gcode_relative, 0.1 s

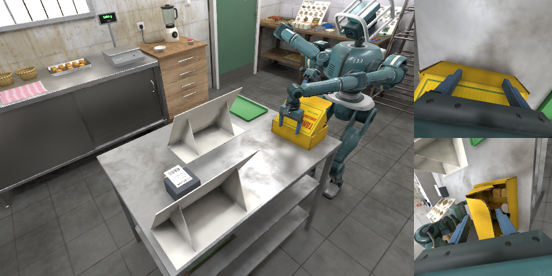R 447 -40 1025, 69 2 -73, -73 -3 -69, 56. L 613 19 907, 0 0 -100, 3 -100 0, 90. Base. Camera 1543 588 1634, -46 -65 -60, -79 61 -6

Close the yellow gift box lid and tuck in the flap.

T1 G91 G1 X-0.8 Y0.5 Z0.5 A0.2 B-0.3 C-0.1 S33.9
